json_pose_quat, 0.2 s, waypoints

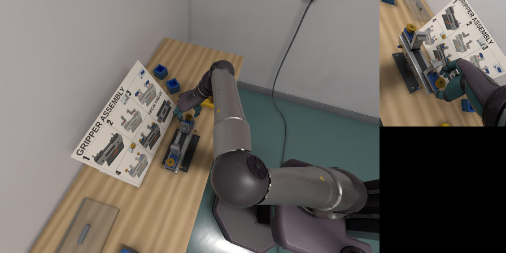R 536 -155 141, 0 -1 -100, 84 54 0, 44, tips 15 17 125, 24 76 126, 6 76 125, -10 40 66, -22 39 59. Camera 418 182 764, 14 -43 -89, -95 -32 0
{"arm": {"position": [0.536, -0.155, 0.141], "rotation": [0.001, 0.482, 0.876, -0.004], "gripper": 0.044, "thumb": [0.015, 0.017, 0.125], "index": [0.024, 0.076, 0.126], "middle": [0.006, 0.076, 0.125], "ring": [-0.010, 0.040, 0.066], "little": [-0.022, 0.039, 0.059]}}

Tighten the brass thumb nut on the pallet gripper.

{"arm": {"position": [0.534, -0.155, 0.141], "rotation": [0.001, 0.461, 0.887, -0.001], "gripper": 0.039, "thumb": [0.015, 0.020, 0.124], "index": [0.024, 0.074, 0.125], "middle": [0.006, 0.074, 0.125]}}
